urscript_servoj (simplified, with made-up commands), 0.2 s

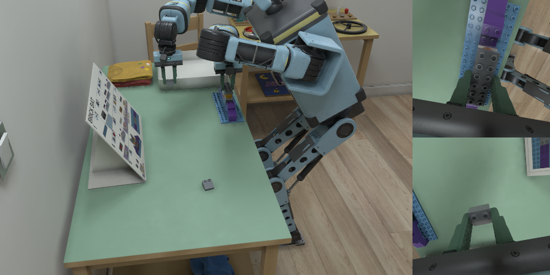R joints 137 11 -104 82 107 -81 -24, 540 -18 154, 0 0 -100, 100 3 0, 31. L joints 137 4 -103 123 -83 72 27, 298 -30 100, 1 0 -100, -100 -2 -1, 31. Torso joints 345. Base. Camera 559 1457 893, -9 -81 -57, -99 12 -1
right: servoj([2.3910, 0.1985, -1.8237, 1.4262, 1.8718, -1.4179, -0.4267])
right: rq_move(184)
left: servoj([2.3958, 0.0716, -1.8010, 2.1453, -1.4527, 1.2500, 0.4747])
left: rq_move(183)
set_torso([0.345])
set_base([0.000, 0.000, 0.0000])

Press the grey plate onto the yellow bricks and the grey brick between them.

right: servoj([2.3925, 0.1982, -1.8228, 1.4250, 1.8726, -1.4193, -0.4274])
right: rq_move(255)
left: servoj([2.3959, 0.0738, -1.7988, 2.1439, -1.4474, 1.2539, 0.4673])
left: rq_move(255)
